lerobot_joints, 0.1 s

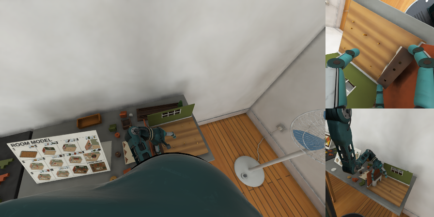R joints -43 2 94 -62 -104 -88, 386 81 136, 20 -32 -93, -46 81 -37, 135, tips 0 -63 155, 71 41 152, -72 41 152. Torso joints 838. Base. Camera 99 17 921, 54 13 -83, 24 -97 0
{"j1.pos": -42.6, "j2.pos": 2.1, "j3.pos": 93.6, "j4.pos": -62.3, "j5.pos": -103.7, "j6.pos": -88.2, "grip.pos": 92, "thumb_x.pos": 0.0, "thumb_y.pos": -63.3, "thumb_z.pos": 155.4, "index_x.pos": 70.7, "index_y.pos": 40.8, "index_z.pos": 151.9, "middle_x.pos": -71.8, "middle_y.pos": 41.4, "middle_z.pos": 151.8, "t1.pos": 838.2, "forward.pos": 0.0, "left.pos": 0.0, "turn_left.pos": 0.0}

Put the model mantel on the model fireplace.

{"j1.pos": -42.2, "j2.pos": 2.1, "j3.pos": 93.6, "j4.pos": -62.3, "j5.pos": -103.3, "j6.pos": -88.4, "grip.pos": 82, "thumb_x.pos": 0.0, "thumb_y.pos": -63.4, "thumb_z.pos": 155.4, "index_x.pos": 49.3, "index_y.pos": 29.2, "index_z.pos": 156.5, "middle_x.pos": -50.7, "middle_y.pos": 29.0, "middle_z.pos": 156.5, "t1.pos": 838.2, "forward.pos": 0.0, "left.pos": 0.0, "turn_left.pos": 0.0}
